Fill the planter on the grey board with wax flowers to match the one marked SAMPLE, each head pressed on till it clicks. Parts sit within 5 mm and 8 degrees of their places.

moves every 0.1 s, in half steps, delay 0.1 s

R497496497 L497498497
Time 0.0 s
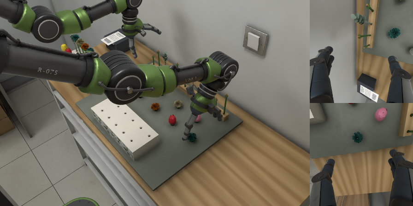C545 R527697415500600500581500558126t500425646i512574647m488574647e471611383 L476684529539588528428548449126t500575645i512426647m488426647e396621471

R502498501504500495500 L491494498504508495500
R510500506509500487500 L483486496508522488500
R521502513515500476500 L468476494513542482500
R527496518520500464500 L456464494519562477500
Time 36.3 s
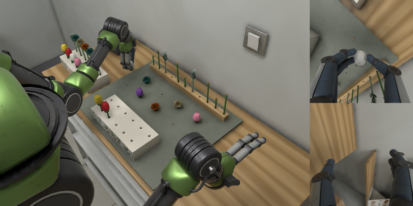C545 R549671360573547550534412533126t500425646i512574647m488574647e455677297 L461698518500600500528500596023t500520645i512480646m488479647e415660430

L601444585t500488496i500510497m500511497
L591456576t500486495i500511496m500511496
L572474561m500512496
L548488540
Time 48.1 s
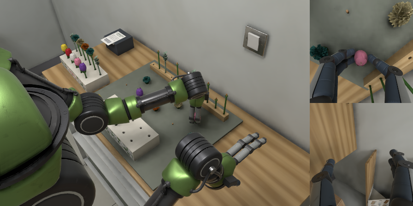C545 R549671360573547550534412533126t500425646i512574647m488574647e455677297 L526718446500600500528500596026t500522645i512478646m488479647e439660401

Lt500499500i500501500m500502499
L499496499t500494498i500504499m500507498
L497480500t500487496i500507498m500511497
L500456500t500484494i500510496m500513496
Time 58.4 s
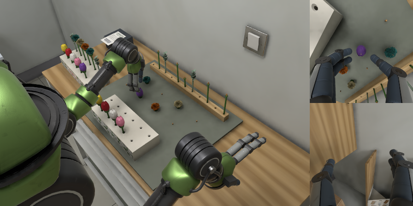C545 R549671360573547550534412533126t500425646i512574647m488574647e455677297 L467708486500600500528500596043t500530645i512470646m488470647e407672406

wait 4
L500498497
hold
hold
hold
L500512497
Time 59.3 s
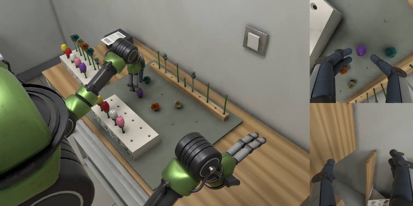C545 R549671360573547550534412533126t500425646i512574647m488574647e455677297 L467708486500600500528500596043t500530645i512470646m488470647e407672406

L501528499
L501542499
L500544500
L499540499
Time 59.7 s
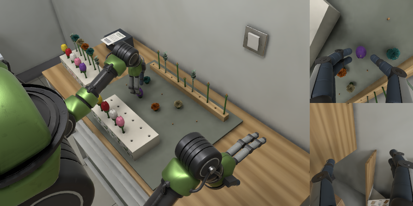C545 R549671360573547550534412533126t500425646i512574647m488574647e455677297 L467713486500600500528500596043t500530645i512470646m488470647e406673405

L499532499t500496500i500503500m500505500
L497522497i500504500
L499514499t500496500i500504500m500505500
Lt500496500i500504500m500505500
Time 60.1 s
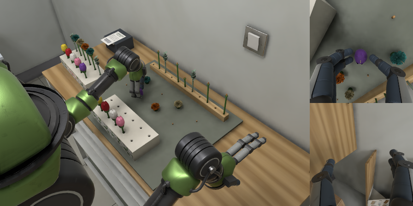C545 R549671360573547550534412533126t500425646i512574647m488574647e455677297 L467718486500600500528500596036t500527645i512473646m488474647e406673405

Lt500496500i500504500m500505500
Lt500496500i500504500m500505500
Lt500496501i500504501m500505500
Lt500496501i500504501m500505500
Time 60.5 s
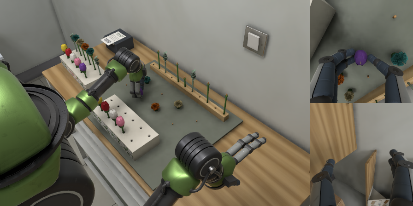C545 R549671360573547550534412533126t500425646i512574647m488574647e455677297 L467718486500600500528500596026t500522646i512478647m488480647e406673405

Lt500501500i500504500m500501500
L499488499i500502500
L499470499t500492497i500504498m500506498
L513442501t500485496i500507498m500510497
L537416502t500486496
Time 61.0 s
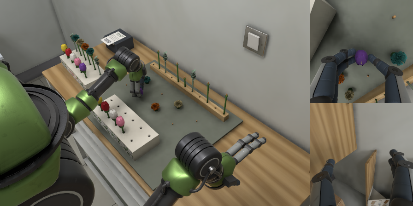C545 R549671360573547550534412533126t500425646i512574647m488574647e455677297 L467716486500600500528500596024t500522645i512480647m488481647e406673405

L567402506i500508498
L592402508t500490497i500509497m500510497
L611412509
L622420508
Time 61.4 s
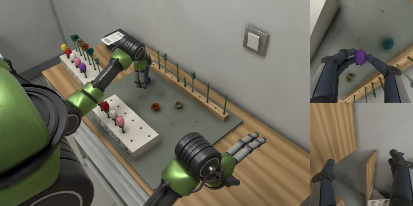C545 R549671360573547550534412533126t500425646i512574647m488574647e455677297 L478701488500600500528500596023t500520645i512479647m488480647e416668412

L626426510
L629430510
L630438511
L630452511
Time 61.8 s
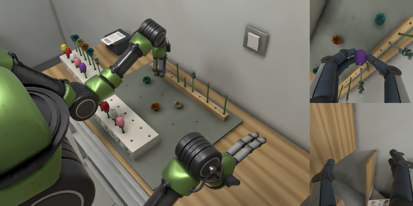C545 R549671360573547550534412533126t500425646i512574647m488574647e455677297 L498690489499600500527500596023t500520645i512480647m488481647e432658420

L613476509t500489496i500509497m500511496
L581504505t500487496i500510497m500512496
L545518502t500486495i500511496m500513495
L518516501t500485494i500512496
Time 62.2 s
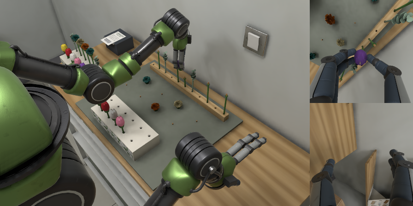C545 R549671360573547550534412533126t500425646i512574647m488574647e455677297 L516687491499600500528501596023t500520645i512480647m488481647e443648424

L506508500t500488496i500510497m500512496
Lt500490497i500508498m500510497
L499500499
hold
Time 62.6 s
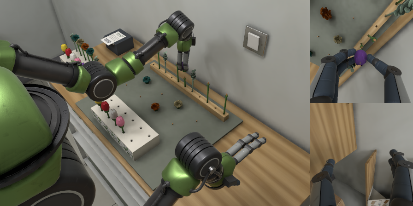C545 R549671360573547550534412533126t500425646i512574647m488574647e455677297 L517689491500600500528500596023t500520645i512480647m488481647e443648424

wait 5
L497498500
hold
hold
L496510502
L497522503
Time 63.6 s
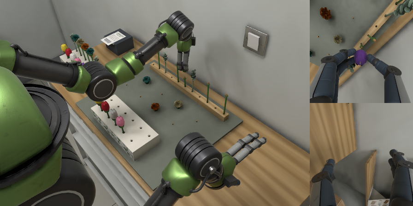C545 R549671360573547550534412533126t500425646i512574647m488574647e455677297 L517689491500600500528500596023t500520645i512480647m488481647e443648424

L496536502
L496540502
L497538500
L497534500
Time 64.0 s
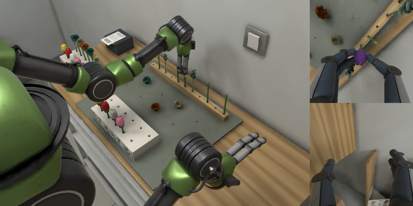C545 R549671360573547550534412533126t500425646i512574647m488574647e455677297 L517695492500600500528500596023t500520645i512480647m488481647e442648424

L497530497
L498530496
L498520496
hold
